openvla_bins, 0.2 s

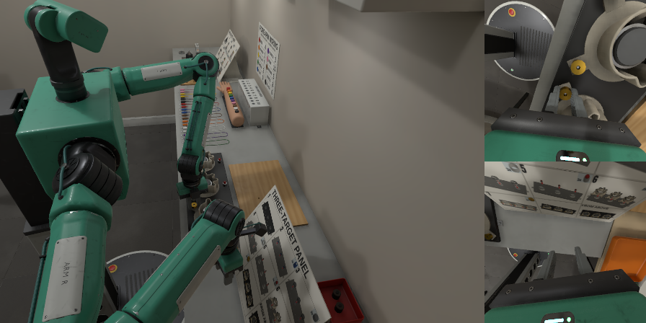R -47 287 764, -4 78 62, 48 56 -68, 38. L -193 175 1184, -3 78 62, 92 -23 33, 22. Base. Camera 900, 3 -78 -62

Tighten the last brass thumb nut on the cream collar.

128 128 128 128 128 128 89 128 127 127 128 129 129 86 128 128 128
